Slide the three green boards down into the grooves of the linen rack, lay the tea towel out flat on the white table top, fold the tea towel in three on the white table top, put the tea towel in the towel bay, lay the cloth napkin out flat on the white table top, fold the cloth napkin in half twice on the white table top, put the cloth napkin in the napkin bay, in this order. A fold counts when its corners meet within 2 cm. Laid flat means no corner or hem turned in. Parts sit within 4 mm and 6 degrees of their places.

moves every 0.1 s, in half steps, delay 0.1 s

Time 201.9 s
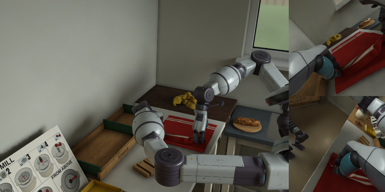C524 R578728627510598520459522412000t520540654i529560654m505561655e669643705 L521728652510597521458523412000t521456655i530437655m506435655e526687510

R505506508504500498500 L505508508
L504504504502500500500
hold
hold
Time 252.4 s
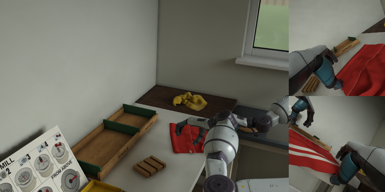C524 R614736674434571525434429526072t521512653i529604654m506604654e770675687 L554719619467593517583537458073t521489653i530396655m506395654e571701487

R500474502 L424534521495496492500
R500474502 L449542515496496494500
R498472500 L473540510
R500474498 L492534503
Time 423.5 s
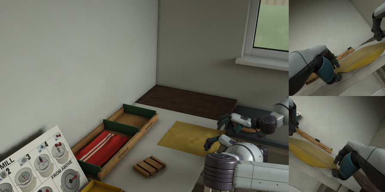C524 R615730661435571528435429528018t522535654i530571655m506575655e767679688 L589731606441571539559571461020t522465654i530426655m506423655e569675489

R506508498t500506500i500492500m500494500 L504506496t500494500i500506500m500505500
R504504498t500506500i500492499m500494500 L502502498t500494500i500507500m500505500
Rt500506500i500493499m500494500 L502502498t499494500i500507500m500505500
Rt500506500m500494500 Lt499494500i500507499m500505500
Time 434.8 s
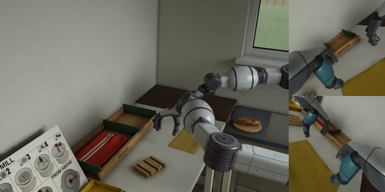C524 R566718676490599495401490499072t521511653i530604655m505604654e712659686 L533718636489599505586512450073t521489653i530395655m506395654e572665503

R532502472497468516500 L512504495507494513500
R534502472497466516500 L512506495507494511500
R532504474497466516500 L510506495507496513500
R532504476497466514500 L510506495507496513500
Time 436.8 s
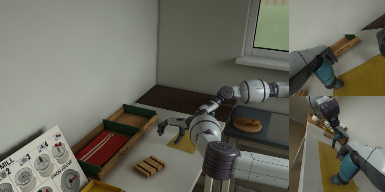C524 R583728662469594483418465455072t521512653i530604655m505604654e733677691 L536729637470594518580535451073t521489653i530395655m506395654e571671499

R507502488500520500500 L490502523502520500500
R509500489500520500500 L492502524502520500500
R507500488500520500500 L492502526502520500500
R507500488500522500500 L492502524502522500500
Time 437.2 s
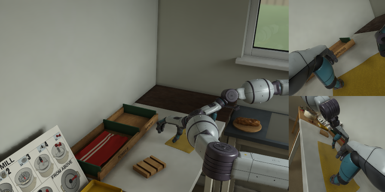C524 R584728661467594487413465466072t521512653i530604655m505604654e736674691 L534729641472593522573536441073t521489653i530395655m506395654e571671499

R507500486500522500500 L494502526502522500500e502498502
R507500486500520500500e508470497 L494502524502520500500
R505500486500518500500 L497502522502518500500t501500500
R505504490500514500500e502490498 L499504516502514500500
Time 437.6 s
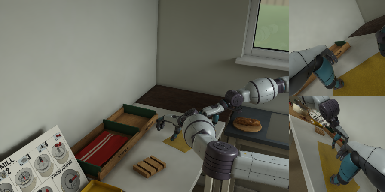C524 R586728658465593493409464481072t521511653i530604655m505604654e738666690 L533728647476593526562536430073t521489653i530395655m506395654e571671500

R500500494500510500500 L499502512502510500500
hold
R500500500 L500502504
hold
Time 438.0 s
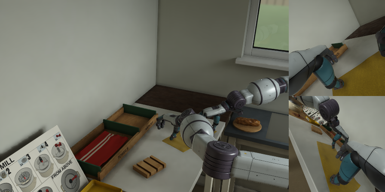C524 R586728657465593495408464486072t521511653i530604655m505604654e738665690 L533729649478593528558536427073t521489653i530395655m506395654e571671500

Lt500500501
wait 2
R498504500 L500506502
R498506500 Lt501501500
hold
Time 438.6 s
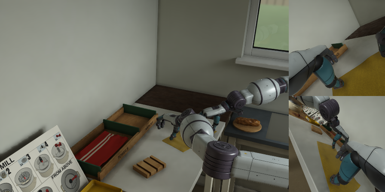C524 R586728657465593495408465486072t521511653i530604655m505604654e738665690 L533728649478593528558536427073t521488654i530395655m506395654e571671500

R500504500500502500500 L498508502500502500500
R500504500500504502500 L498506506500504500500
R500504496500506500500 L497506510500506502500
R501506490500510500500t501499500 L497506516502510502500t501501499
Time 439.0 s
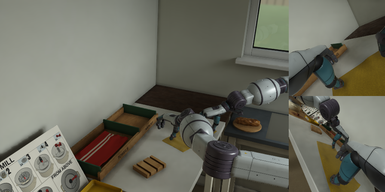C524 R587728657465593495407464488072t520512653i530604655m505604654e738665690 L533728649479594528557535426073t521489654i530395655m506395654e571671501

R501506486500514500500t502499500 L499508520502514500500
R503506484500518500500 L497508522502516500500
R503506482500518500500t502498501 L498506524500518500500
R501504482500520502500 L500506526500520500500
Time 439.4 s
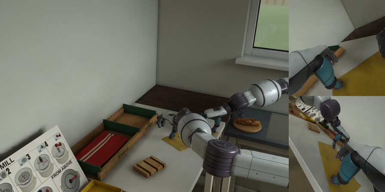C524 R587729654465594499406465497071t520513653i530604655m505604654e738667691 L533729653481593530549535420073t521489653i530395655m506395654e571671503

R499504482500520502500t503497501 L500506526502520500500e505492520
R497506482500520502500 L500506526502518500500t502500501
R499506484500520500500t503497500 L502506524502518500500
R497506482500518502500t503496500 L502506524502518500500
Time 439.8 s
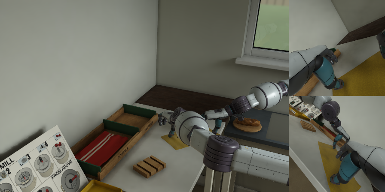C524 R588728651465594504407465509071t521513654i530604655m505604654e737670691 L534729658486594532538535414073t521489653i530395655m506395654e573669507

R497506486500516502500 L503506520502514500500e503508516
R499506488500512502500 L503506516502512500500
R498506494500508500500t502496499 L501506510t501500500
hold
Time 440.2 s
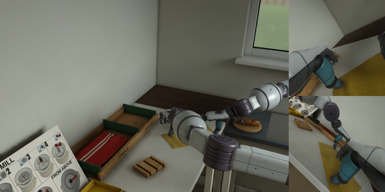C524 R587728648465593507408464518072t521512654i530604655m505604654e733671691 L535729662489594533529535411073t522489653i530395655m506395654e573670510

hold
R500504500t502497500 L498506502502500500500t500501500
hold
hold
R498504498498502502500 L500506504502502500500
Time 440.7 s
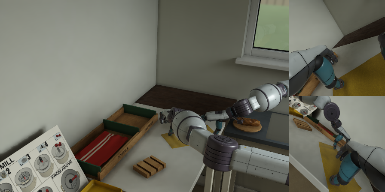C524 R587728648466594508408465519073t522510653i530604655m505604654e733671691 L535728662489593534529535411073t522489653i530395655m506395654e573670511

R498504496498504502500t501498501 L500506506502504500500
R498504494498508502500 L501506510502508500500t500500501
R499504492498510502500 L503506514500512500500
R497504488496512502500t500499500 L507506520500514500500t500499500e505528516
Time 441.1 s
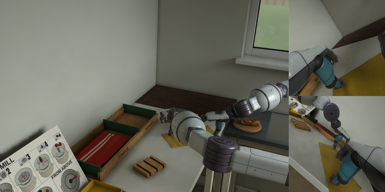C524 R587728647465593508410464523074t522510653i530604655m505604654e732671691 L535728663490593535525536410074t522489654i530395655m506395654e573672511

R495504488496514502500 L509506523500516500500t500499500
R495504486496516502500 L510506523502518500500
R495504486496516504500 L509506519502518500500
R495504484496514504500t501499500 L509504519502518500500
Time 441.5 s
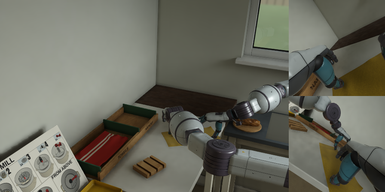C524 R587728644465593508413464533073t521511653i530604655m505604654e728671691 L537728667494594535515535408073t521489654i530395655m506395654e574679515

R495504484496514504500t501500500 L511504521502518500500
R495504486496516502500 L515504519502516500500t500500499
R493504485496516502500 L515504517502516500500
R493504483496516502500 L515504517500518500500t501501500
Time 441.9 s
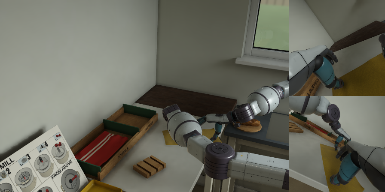C524 R586728641464593509417464543073t521511653i530604655m505604654e724671690 L540729671498593536504536407072t521488653i530395655m506395654e576686520

R493502483498516504500 L515504517500518500500t501501500
R493502483498514504500 L517504515500518500500e512514529
R493502483498514504500 L519504515502518500500
R493502485496516504500 L517504515502518498500t502500500
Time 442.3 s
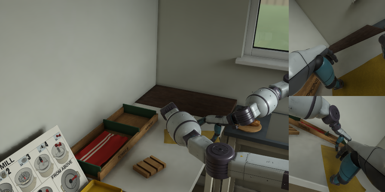C524 R585728638463592510423463552072t521512653i530604655m505604654e717672689 L543729674502594535492535407073t521489653i530395655m506395654e578690526

R491502485496516504500 L519504515500516498500
R491502487498516504500 L517504513500516500500
R491502485498514504500 L521504513500518500500
R493502485498514504500 L519504511502518500500t501501501
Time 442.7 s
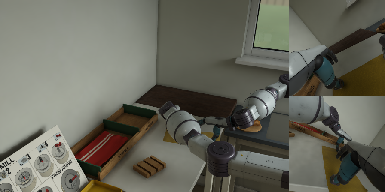C524 R583728635462592512431463562072t522511653i530604655m505604654e709672687 L548729677507593535479536409073t521488653i530395655m506395654e582693533

R491502485498514502500 L521504509500518500500
R491502485498516504500 L522504507500516498500
R489502485498516504500t500498500 L523506510500516498500
R491502487498514504500e465510490 L520506507502516498500
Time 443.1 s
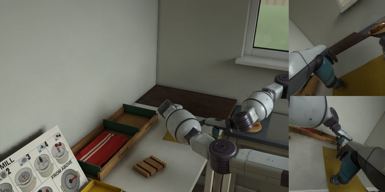C524 R582728632461591514438463569072t522511653i530604655m505604654e703672686 L551728678511593534470536412073t521489654i530395655m506395654e585693538

R491504489498512502500 L520506507502514500500
R494504494500508502500t500499500 L514506505500510500500
R496504496500506502500 L512506505500506500500t502501500
L506506504500504498500
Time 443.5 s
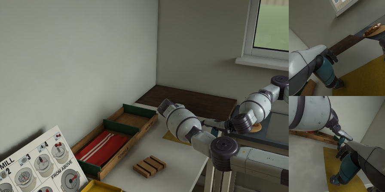C524 R580728630460590516444463574073t521511653i530604655m505604654e697673684 L555728679514593533462536415073t521489654i530395655m506395654e588693543

Rt501499500
hold
Lt502500500
hold
R498498502 L500502500
R498488502 L500492500
